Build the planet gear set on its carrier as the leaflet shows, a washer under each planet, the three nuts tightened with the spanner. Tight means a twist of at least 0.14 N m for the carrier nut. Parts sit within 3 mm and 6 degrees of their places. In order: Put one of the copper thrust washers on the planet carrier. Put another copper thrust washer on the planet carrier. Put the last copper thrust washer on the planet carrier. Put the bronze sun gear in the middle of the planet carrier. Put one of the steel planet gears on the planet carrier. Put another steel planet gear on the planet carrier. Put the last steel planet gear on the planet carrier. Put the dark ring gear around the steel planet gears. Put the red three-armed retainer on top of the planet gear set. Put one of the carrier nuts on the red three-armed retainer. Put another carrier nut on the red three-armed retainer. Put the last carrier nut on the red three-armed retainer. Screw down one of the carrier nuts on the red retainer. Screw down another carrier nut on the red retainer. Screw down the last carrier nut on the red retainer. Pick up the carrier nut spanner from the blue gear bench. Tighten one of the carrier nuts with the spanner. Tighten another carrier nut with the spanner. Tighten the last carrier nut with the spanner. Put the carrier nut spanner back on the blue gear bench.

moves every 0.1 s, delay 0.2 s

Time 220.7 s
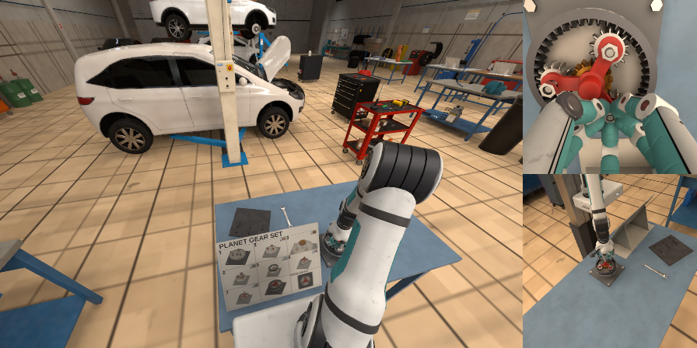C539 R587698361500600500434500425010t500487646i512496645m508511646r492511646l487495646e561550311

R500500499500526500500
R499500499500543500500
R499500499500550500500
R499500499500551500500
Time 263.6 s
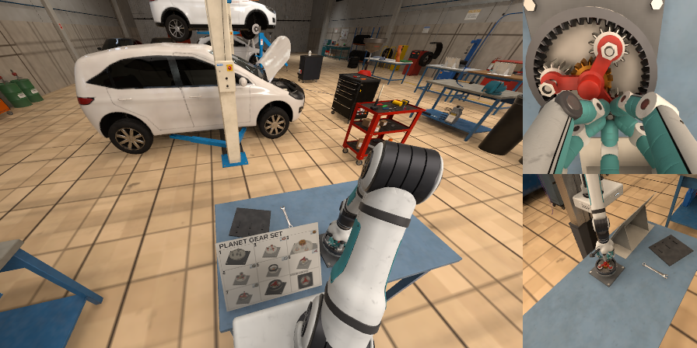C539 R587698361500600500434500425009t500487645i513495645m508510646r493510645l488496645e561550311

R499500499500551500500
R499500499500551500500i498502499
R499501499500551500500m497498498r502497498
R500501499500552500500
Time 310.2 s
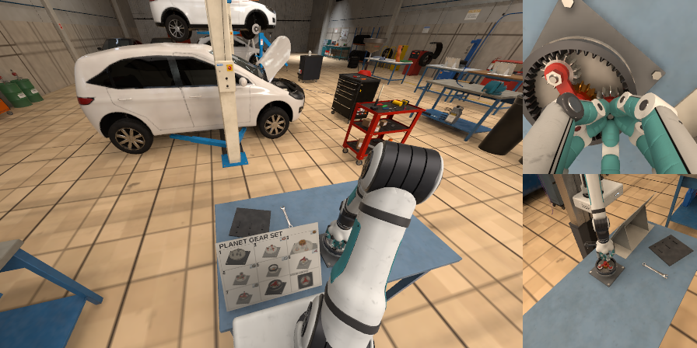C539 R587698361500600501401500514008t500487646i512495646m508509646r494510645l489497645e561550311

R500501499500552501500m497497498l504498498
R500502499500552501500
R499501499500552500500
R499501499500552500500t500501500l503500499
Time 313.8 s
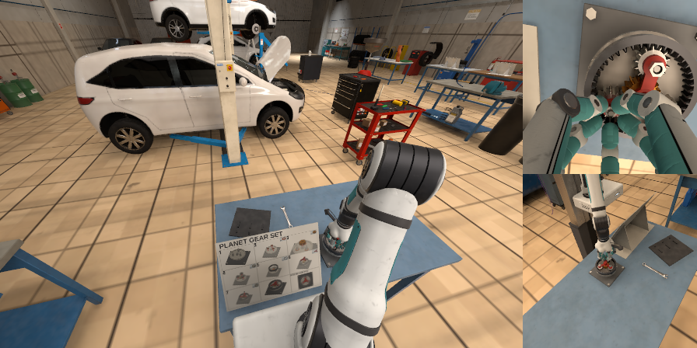C539 R587696361500600500591500458017t500483647i516495646m510513646r490513646l484495646e560549310

R500500499500449500500
R500500499500449500500
R500499499500449500500
R500499499500449500500
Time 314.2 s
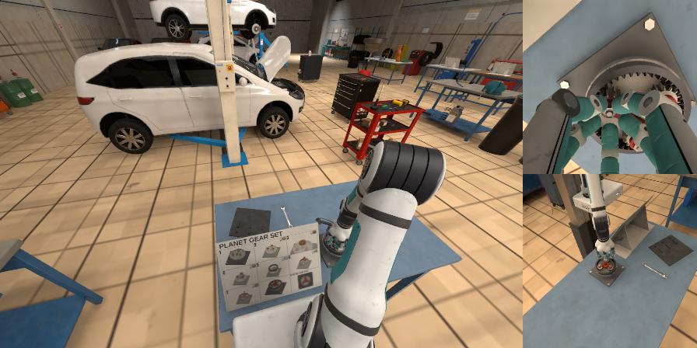C539 R587696361500600500590500543018t500482647i516495646m510514646r490514646l483495647e560549310

R499499499500449500500
R499500499499449500500
R500500499500449500500
R500499499500449500500
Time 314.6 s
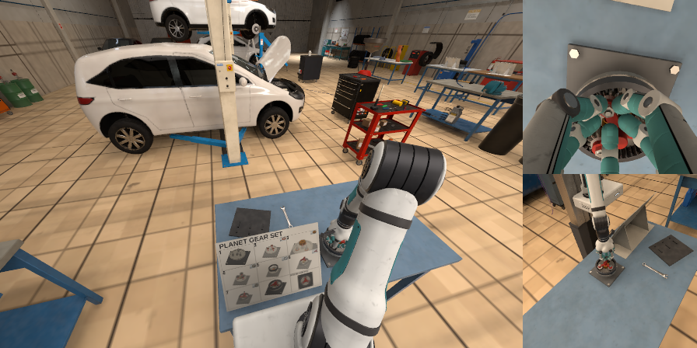C539 R587696361500600500543500590019t500482647i516495646m510514646r490514646l483495647e560549310

R500499499500449500500
R500499499500449500500
R501499499500449500500
R501499499500449500500
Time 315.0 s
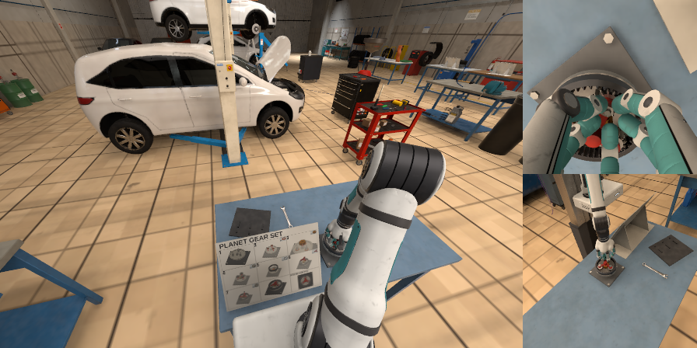C539 R587696361500600500459500591019t500482647i516495646m510514646r490514646l483495647e560549310

R500500500500449500500
R500501500500449500500
R500502499500449500500
R500503499501449500500
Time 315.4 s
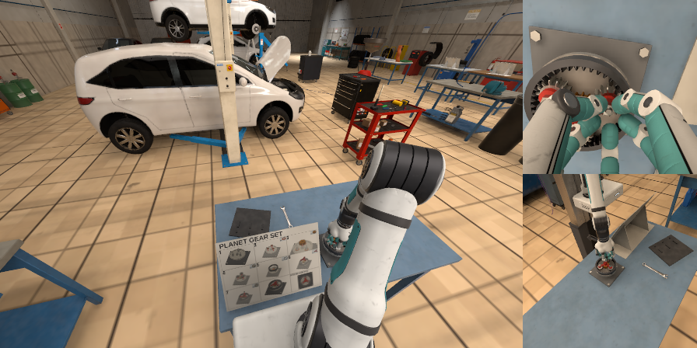C539 R587696361500600500407500536019t500482647i516495646m510514646r490514646l483495647e561549310

R500505499501449500500
R500505499500449500500t500504500i497501500m499498500r501498500l503501500
R500502499500449500500t500505500i496501500m498496500r503496500l505502500
R499501499500454500500i496501500m497496500
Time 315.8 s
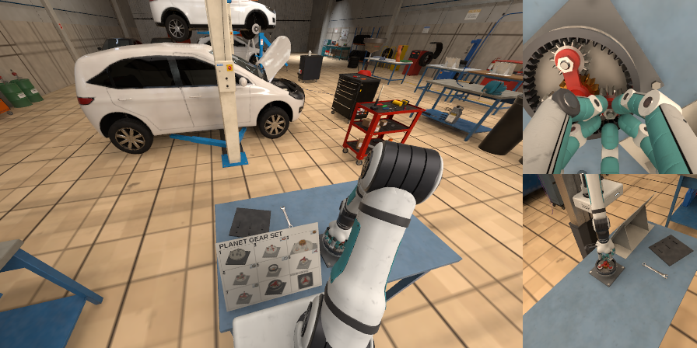C539 R587698361500600500408500460017t500485646i516495646m510514646r490514646l484495647e561550312

R499501499500472500500t500501499i496501498m498497498r502497498l504501498
Rt500502498i495502496m497496496r503496496l505501496
Rr502497497
Ri495501497m498497498r501498499l503501498
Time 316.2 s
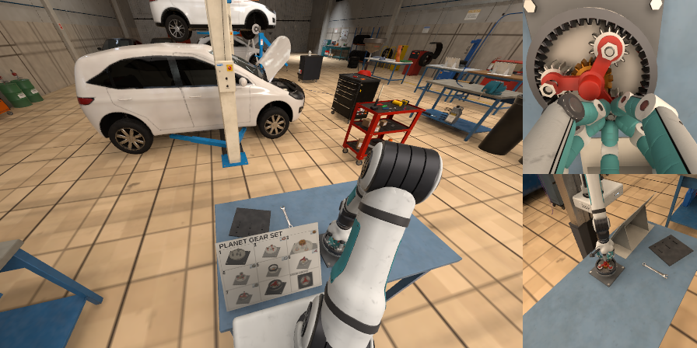C539 R587698361500600500434500424010t500488645i514496646m508511646r492510645l488496646e561550312

R499500500500505500500
R499500500500524500500
R499500499500543500500
R499500499500551500500
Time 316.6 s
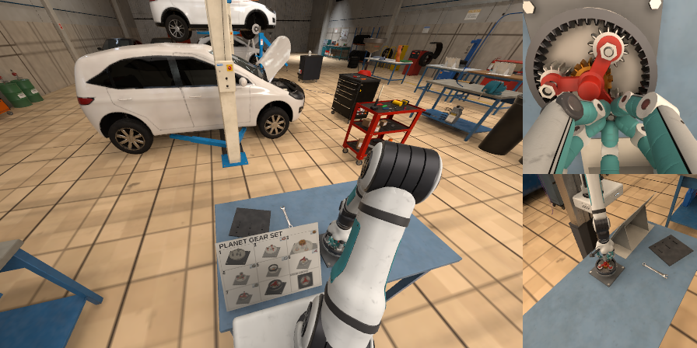C539 R587698361500600500429500429010t500488645i514495646m508511645r493510645l488496645e561550312

R499500499500552500500
R499500499500552500500i495504497m498498499r502498498l503501498
R499500499500553500500
R499500499500553500500
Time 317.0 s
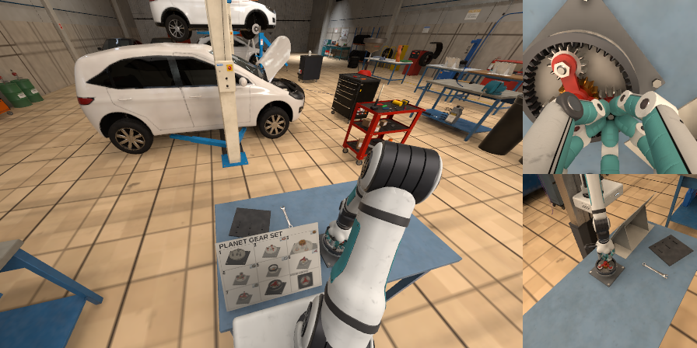C539 R587698361501600500400501505009t500488645i513495645m508510645r493510645l489496645e561550312

R499500499501552500500i497502499r500498499
R499501499501552500500m497498498r500498499l502499500
R500502499500553501500l502500499
R499502499500553501500
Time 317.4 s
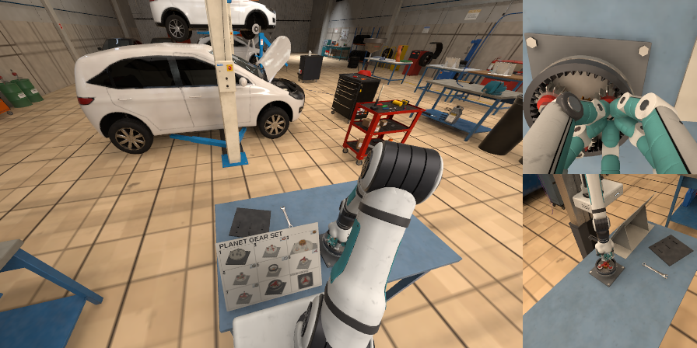C539 R587698361501600500426500567008t500488645i512496645m508510645r494510644l489497644e561550311

R499501499500553500500i499501499
R499501499500552500500
R499501499500552500500
R499501499500553500500
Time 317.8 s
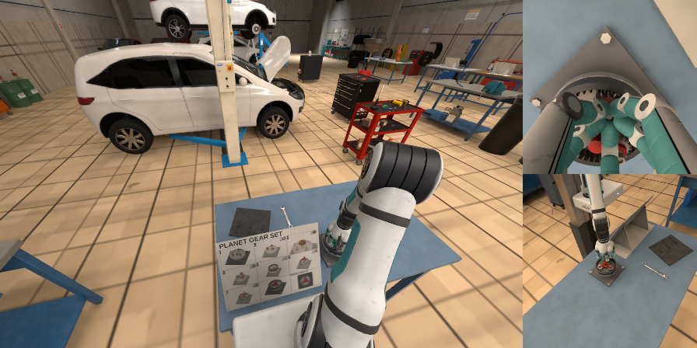C539 R587698361501600500504500600007t500488645i512496645m507509644r494510644l489497644e561550311

R499501499500553501500i497501498
R499501499500552501500
R499502499500552500500l503499499
R499502499500552500500
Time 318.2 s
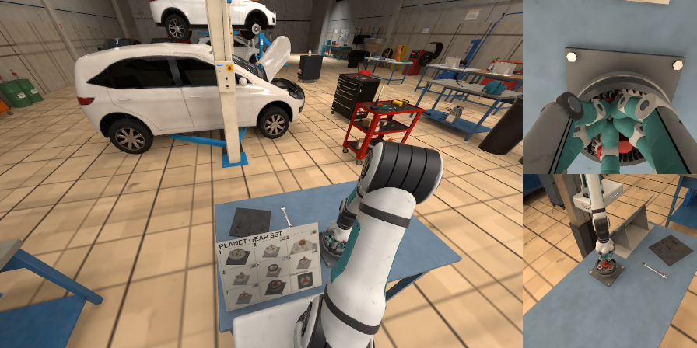C539 R587698361500600500573500568007t500488645i511496645m507509644r493510644l489497644e561550311

R499501499500553500500l503500499
R500501499500553500500
R500501500500552500500
R499502500500552500500
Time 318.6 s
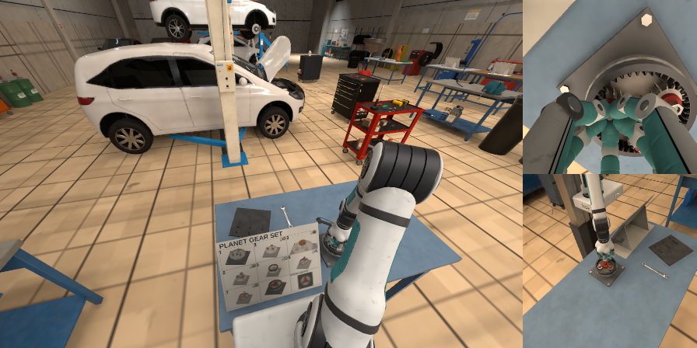C539 R587698361500600499600500507007t500488645i511496644m507509644r493510644l489497644e561550312

R499501499501553500500
R499501499501553500500
R499502499500552500500
R499502499500552500500
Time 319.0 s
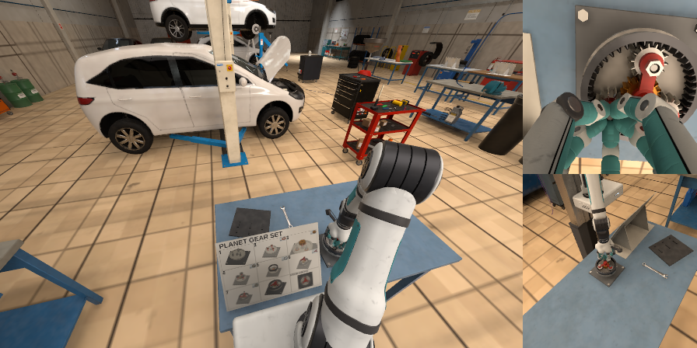C539 R587698361500600500576500435007t500488645i511496644m507509644r494510644l489497644e561550311

R499501499500552500500
R500502499500553500500
R500502499500546500500
R499502499500527500500
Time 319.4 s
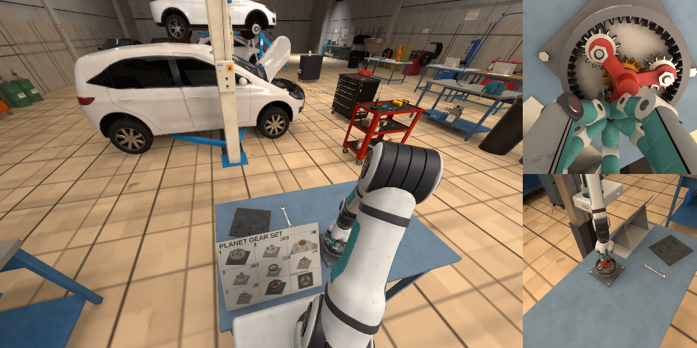C539 R587698361500600500499500400007t500488645i511496644m508508644r494510644l489497644e561550312

hold
hold
R499497499500479501500i498501499m499499499
R499494499500458501500t500501500i499501500m499499500r500499500l501500500
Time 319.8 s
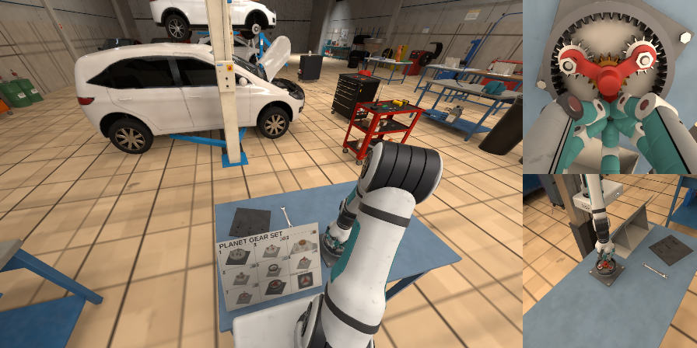C539 R587698361500600500476500403007t500488645i511496644m507509644r493510644l489497644e561550312

R499494499500450500500t500498501i502499501m501501501r499501501l498500501
R499497499500449500500t500496501i503499501m502503501r498503501l496499501
R500499499500449500500t500496500i504499501m502504501r498503501l496499501
R501499499500449500500t500497500m502503501r498503501l496499501
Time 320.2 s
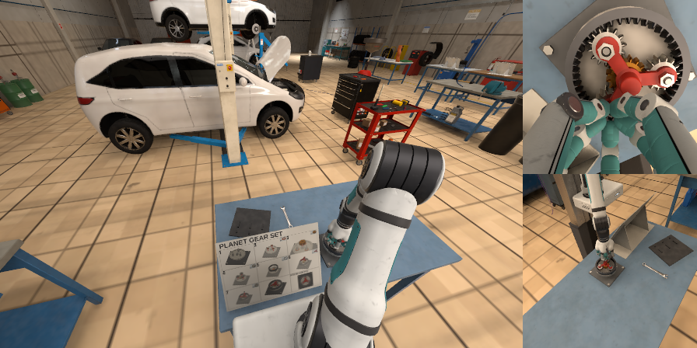C539 R587696361500600500544500410011t500486646i513495645m508510645r492511645l487496645e560549310

R500499499500449500500m501502501r498502501
R500499499500449500500t500499501i501500501
R500499499500449501500i501500501
R500499499500449501500
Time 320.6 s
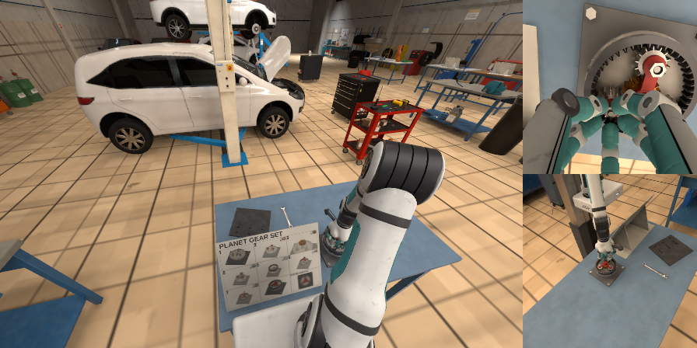C539 R587696361500600500591500458017t500483646i516495646m510513646r490514646l484495646e560549310

R500499499500449500500
R500499499501449500500
R500499499500449500500
R500500499500449500500
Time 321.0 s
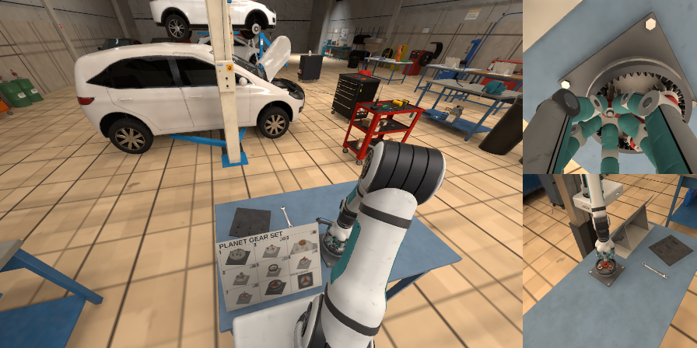C539 R587696361500600500594500534018t500483647i516495647m510513646r490514646l484495646e560549310

R500500499500449500500
R500499499500449500500
R500499499500449500500
R500499499500449500500
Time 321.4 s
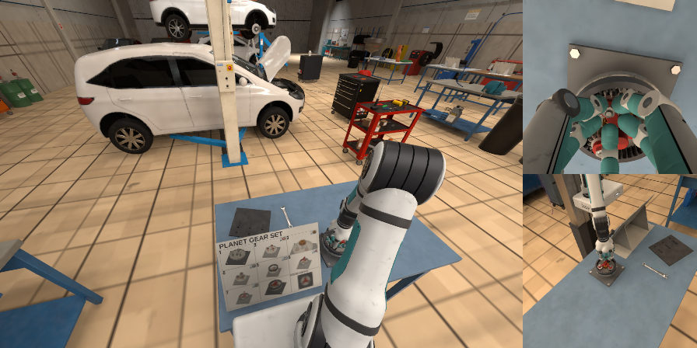C539 R587696361500600500543500590018t500483647i516495647m510513646r490514646l484495646e560549310

R500500499500449500500
R500499499500449500500
R500499499500449500500
R500499499500449500500
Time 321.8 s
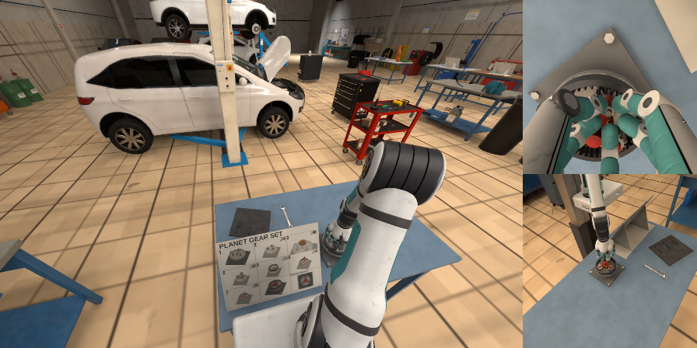C539 R587696361500600500468500595018t500483647i517495647m510513646r490514646l484495646e560549310

R500500499500449500500
R500501499500449500500
R500502499500449500500
R500503499500449500500
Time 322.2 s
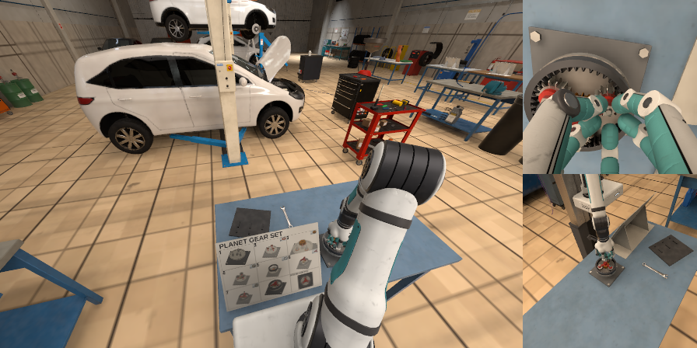C539 R587696361500600500407500536018t500483647i517495647m510513646r490514646l484495646e561549310

R500504499500449500500
R500504499501449500500t500503500i496501500m499499501r501498501l502500501
R500502499501449500500t500505500i495502500m498497501r502497501l504501501
R499501499500454500500r503496500l505501500
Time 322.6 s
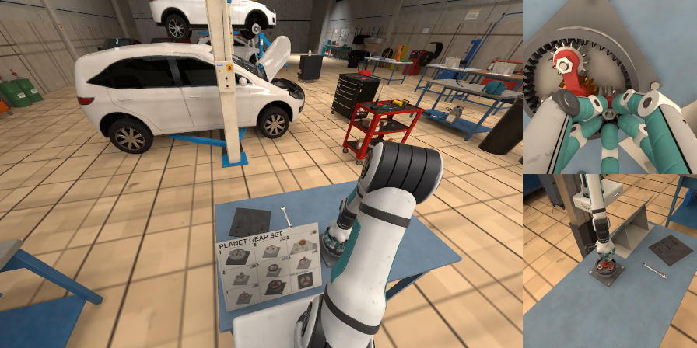C539 R587698361500600500408500460017t500484646i516495647m510513646r490514647l484495647e561550311

R499501499500472500500t500501499i496501497m498497497r503497497l504501497
Rt500502498i494502496m497496496r503496496l505501496
Ri494501496r502497497l504501497
Rm498498499r501498499l503501498
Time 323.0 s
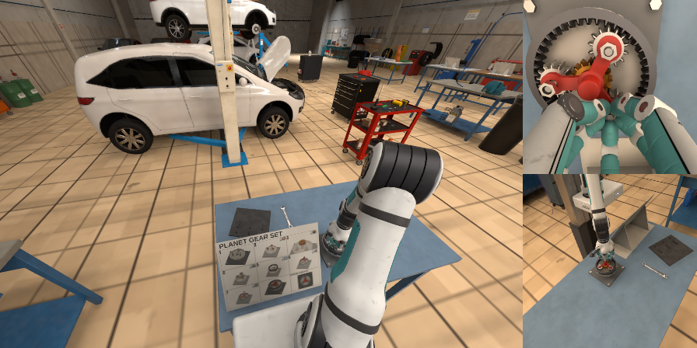C539 R587698361500600500434500425010t500487646i513496647m508511646r492511646l487496646e561550311

R499500499500505500500m499498499
R499500499500524500500
R499500499500543500500
R499500499500551500500
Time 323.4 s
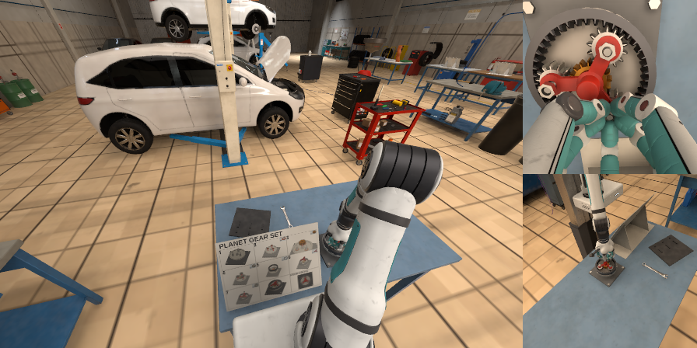C539 R587698361500600500429501429009t500487645i513495646m508510645r493510645l488496645e561550311

R499500499500552501500
R498500499500552501500
R499500499500553500500t500503498i496504497m498500499l502500499
R499500499500553500500
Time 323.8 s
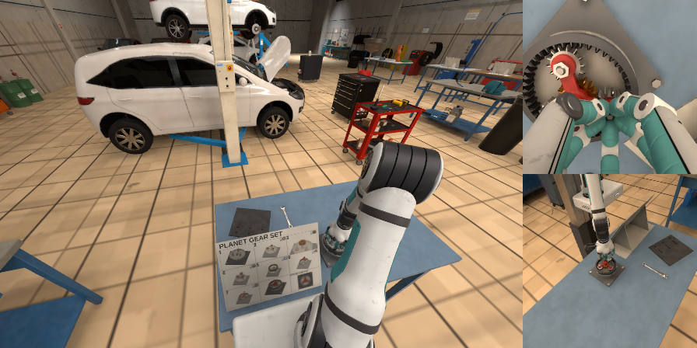C539 R587698361500600500400500505009t500487645i512495646m508509645r493510645l488496645e561550311

R499501500500552500500m498498499r500499500l502499500
R500501500500552500500i497501498r501498498l501498500
R500502499500553500500t500501500i497501499l502500499
R499502499500553500500
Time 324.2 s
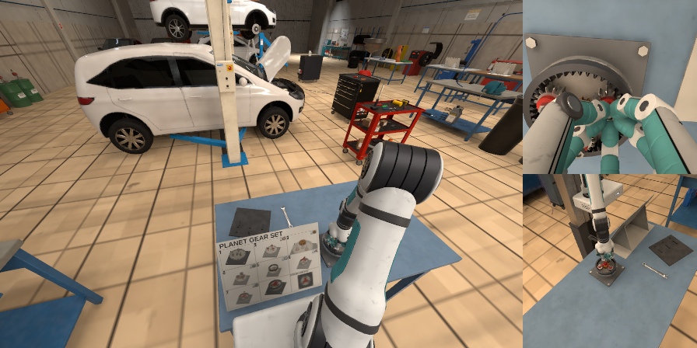C539 R587698361501600500426500567008t500489644i511497645m507510645r493510645l489497645e561550311

R499501499500552501500
R499501499500552501500
R500501499500553500500
R500501499500553500500
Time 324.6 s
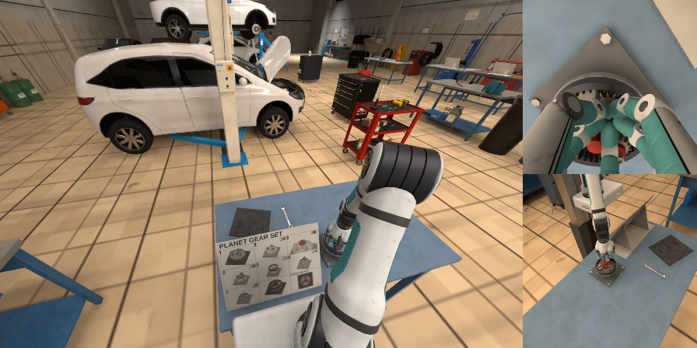C539 R587698361500600500504500600007t500488645i511496645m507509645r493510644l488497645e561550312

R500502499500553500500
R500502499500552500500
R499501499500552500500r501498500
R499501499500553500500l503499499
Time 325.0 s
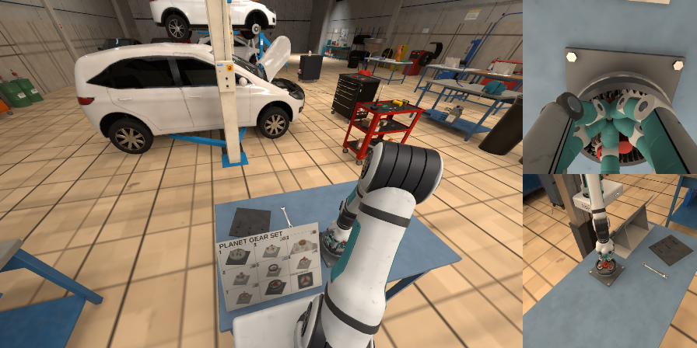C539 R587698361500600499573500568007t500488645i511496645m507509645r493510644l488497645e561550312

R499501499500553500500
R499502499501552500500
R499502498501552500500r500497499l502500499
R500502498500553500500r500498499l503501499
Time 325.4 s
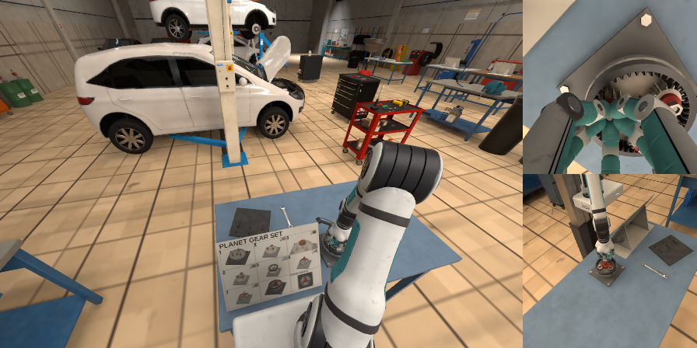C539 R587698361500600500600500497007t500488645i511496645m507509645r494510644l489496645e561550311

R499502499500553501500
R499502499500552501500
R499502498500552500500
R499502498500553500500
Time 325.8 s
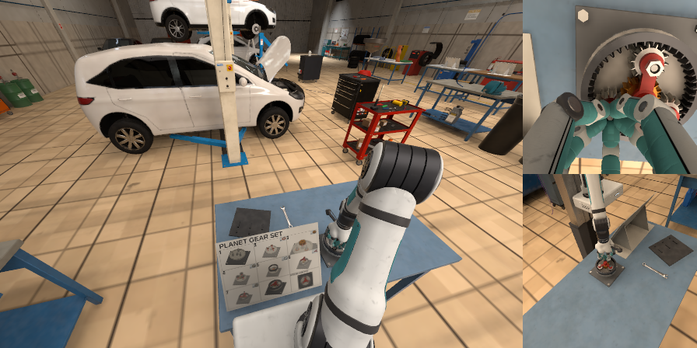C539 R587698361500600500576500435008t500488645i511496645m508509645r494510644l489497645e561550311

R499501499500553500500
R500502499500552500500l502500499
R499502499500546500500
R499502499500527500500
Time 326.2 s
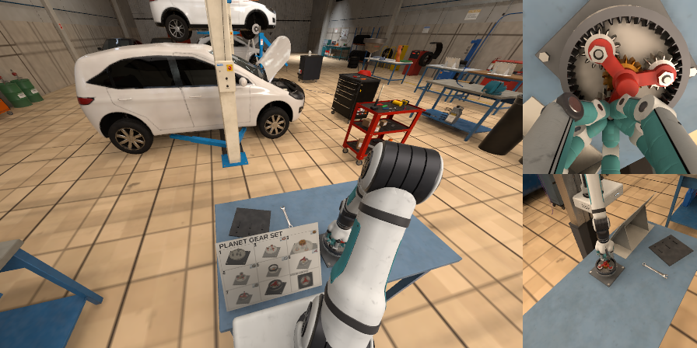C539 R587698361500600500508500400008t500488645i510496645m508508645r494510644l489497645e561550311

hold
hold
R499498499500480501500
R499495499500458501500t500501500i499501500m499500500r500499500l501500500
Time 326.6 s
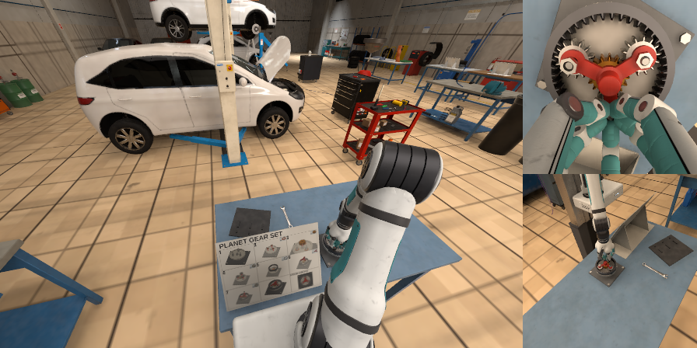C539 R587698361500600500476500403008t500488645i511496645m508509645r494510644l489497645e561550312

R499495499500450500500t500499500i501499500m501500500r500501500l499500500
R499497499500449500500t500496501i504499501m502503501r497503501l496499501
R499498499500449500500t500496501i504499501m502504501l496498501
R500499499500449500500t500496501i504499501r497502502l496498501
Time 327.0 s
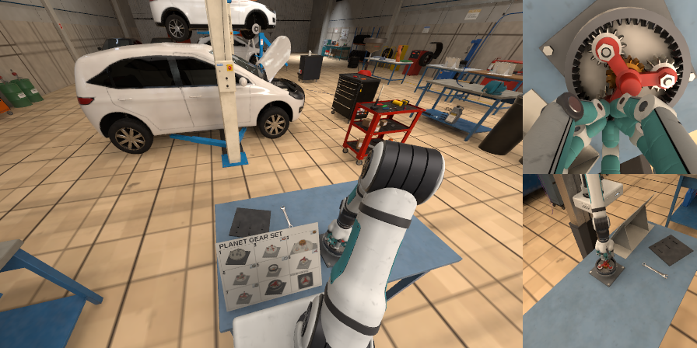C539 R587696361500600500535500406010t500487645i512496646m509510645r493511645l488497645e560549310

R500499498500449500500
R500500498500449500500r499501501
R500499499500449500500
R500499499500449500500
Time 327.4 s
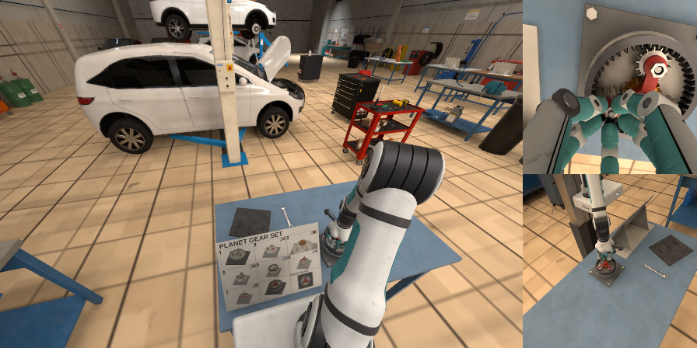C539 R587696361500600500591500458018t500483647i516495647m510513646r490513647l484495646e560549310

R501499499500449501500m500501500
R501499499500449501500
R500499499500449500500
R500499499500449500500
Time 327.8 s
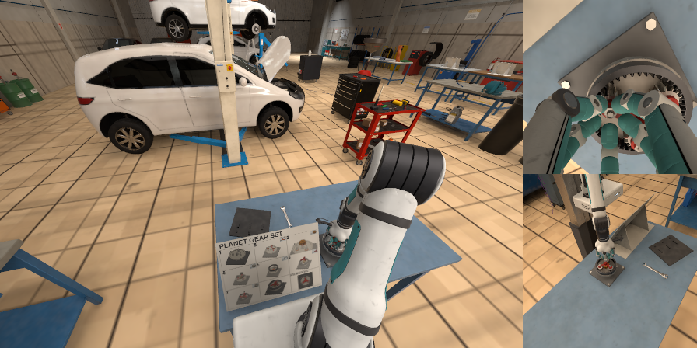C539 R587696361500600500594500534018t500483647i516494647m510514646r490514647l484495646e560549310

R500499499500449500500
R500499499500449500500
R500499499500449500500
R500499499500449500500
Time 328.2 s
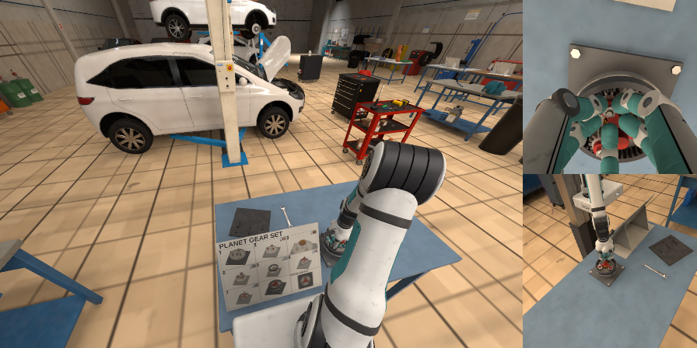C539 R587696361500600500534500594019t500483647i516494647m510514646r490514647l484495646e560549310

R500499499500449500500
R500500499500449500500
R500500499500449500500
R500499500500449500500
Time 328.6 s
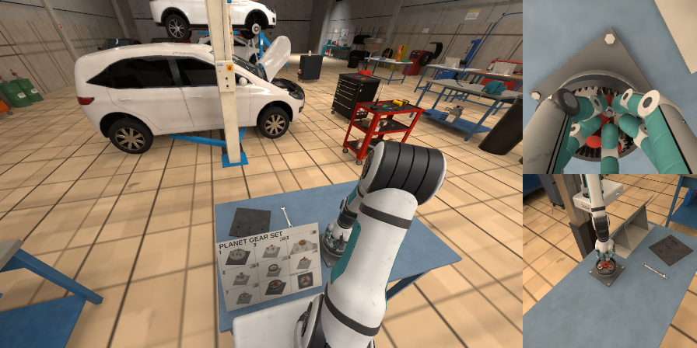C539 R587696361500600500468501595019t500483647i516494647m510514646r490514647l484495646e560549310

R500499500500449500500
R500501499500449500500
R500502499500449500500
R500503499500449500500
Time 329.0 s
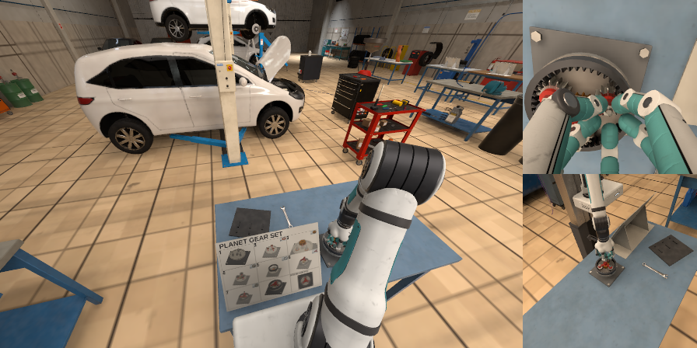C539 R587696361500600500411500545019t500483647i516494647m510514646r490514647l484495646e560549310

R500505499500449500500
R500504498500449500500t500503500i497501500m499498500r502498500l502501500
R500501499501449500500t500505500i495502500m498497500r503496500l504501500
R500501499500454501500m498496501
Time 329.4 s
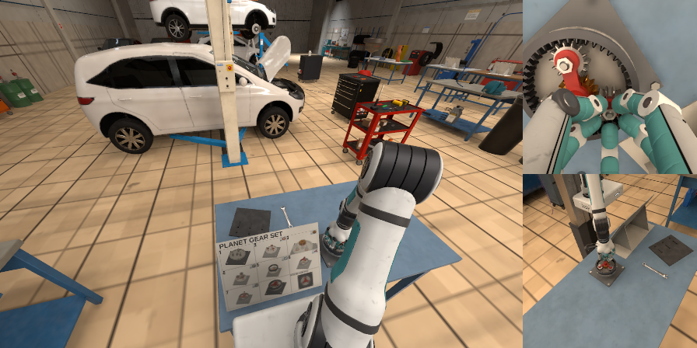C539 R587698361500600500405500469018t500484646i516494647m510514646r490514647l484495646e561550311

R500501499500472500500t500500499i498501499m499499499r501498499l502501499
R499501499t500502498i494502496m497496497r503496496l504502497
Ri495501496r504496496
Rt500502499m498498498l503501498
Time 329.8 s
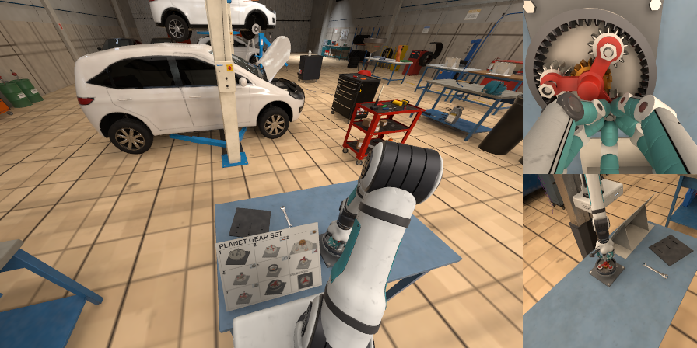C539 R587698361501600500435501424011t500487645i513496647m508511646r492510646l487496646e561550312

R499500499500505501500r502498499
R499500499500524501500
R499500499500543500500
R499500499500551500500
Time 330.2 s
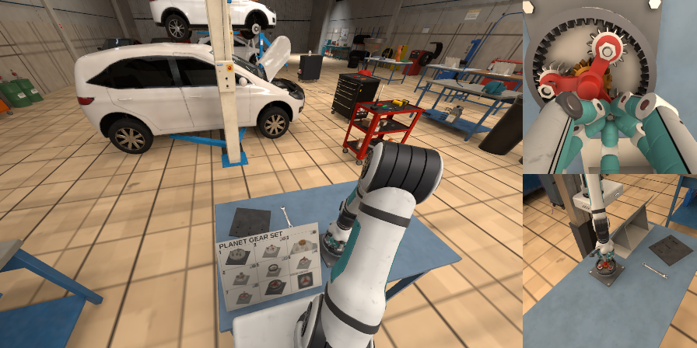C539 R587698361500600500424500435010t500487645i513495646m508510645r493510646l488496645e561550312

R499500499500552500500
R499500499500552500500i495504497m499499499l502500499
R499500499500552500500
R499500499500552500500
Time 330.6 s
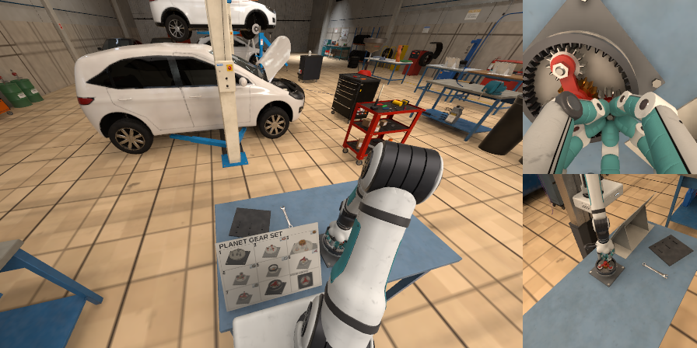C539 R587698361500600500400500497009t500487645i512494646m508510645r493510645l488496645e561550311

R499500499500552500500
R500501499500552501500t500502499i497503498m498499499r502497498l501496500
R500502499500552501500
R499501499500552500500
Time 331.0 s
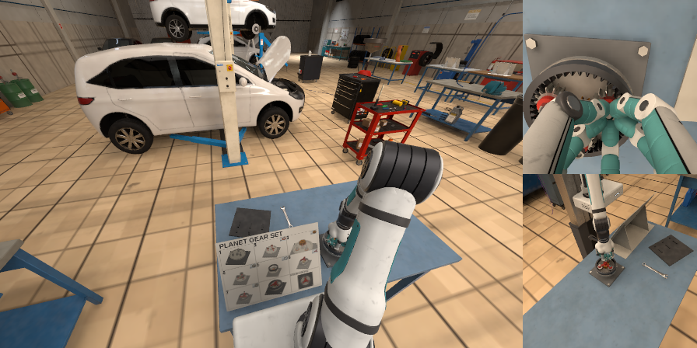C539 R587698361501600500426500567008t500488645i511496645m508510644r494510645l489497644e561550311

R499501499500552500500i498501499l501500500
R499501499500552500500
R500501499500552500500
R499501499500552500500i497501498r501497498
